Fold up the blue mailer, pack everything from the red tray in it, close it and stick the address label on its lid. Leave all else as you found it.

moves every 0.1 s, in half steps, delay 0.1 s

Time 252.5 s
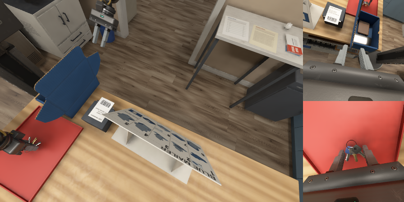C565 R365664267500600500410500544050e312566254 L440611373463570439411491544033e410555458

hold
hold
hold
R503484508
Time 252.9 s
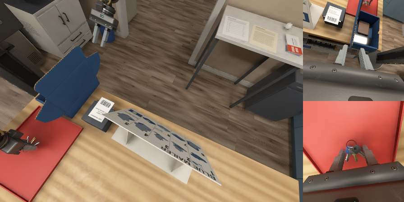C565 R365662267500600500410500544050e312564254 L440611373463570439411491544033e410555458

R505466515
R508444527
R508432538
R515430552
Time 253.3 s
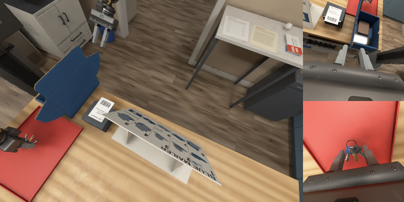C565 R366657270500600500410500544050e312561255 L440611373463570439411491544033e410555458

R520438562
R527456572e534468538
R531470578
R533482583
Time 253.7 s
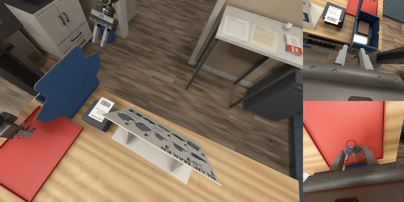C565 R369645281500600500410500544050e315554260 L440611373463570439411491544033e410555458

R535486584
R535492582
R535494582e550494551
R537496583
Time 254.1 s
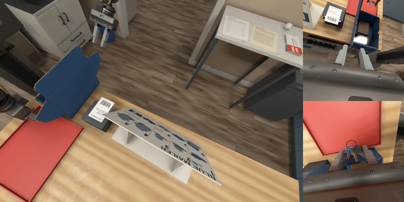C565 R376642297500600500410500544050e325552269 L440611373463570439411491544033e410555458

R538498581
R540502577
R538508576
R533530568
